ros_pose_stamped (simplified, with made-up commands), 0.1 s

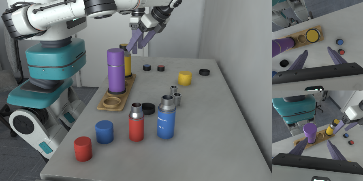R 395 14 242, -54 33 -78, 52 86 1, 86. L 367 213 172, -1 0 -100, 13 99 0, 89. Base. Camera 552 -970 501, -15 89 -43, 99 16 0
right_pose: {position: {x: 0.3950, y: 0.0135, z: 0.2416}, orientation: {x: -0.251, y: -0.909, z: -0.093, w: 0.321}}
right_gripper: {position: 0.0856}
left_pose: {position: {x: 0.3672, y: 0.2128, z: 0.1721}, orientation: {x: -0.063, y: -0.998, z: 0.002, w: 0.005}}
left_gripper: {position: 0.0893}
base: {forward: 0.0000, left: 0.0000, turn_left: 0.000}

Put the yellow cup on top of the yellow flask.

right_pose: {position: {x: 0.4198, y: -0.0440, z: 0.2316}, orientation: {x: -0.228, y: -0.936, z: -0.066, w: 0.261}}
left_pose: {position: {x: 0.4249, y: 0.2121, z: 0.1561}, orientation: {x: 0.015, y: -1.000, z: 0.001, w: 0.000}}
base: {forward: -0.0001, left: 0.0000, turn_left: 0.000}
